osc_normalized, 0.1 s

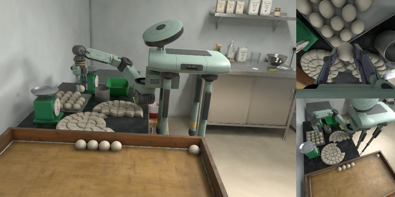R 652 -80 142, -5 13 -99, -57 -82 -8, 44. Base. Camera 216 1521 717, -1 -93 -36, -100 -1 6

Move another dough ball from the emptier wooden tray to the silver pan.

[0.019, -0.153, -0.027, -0.002, 0.003, -0.067, 0.27, 0.000, 0.000, 0.000]
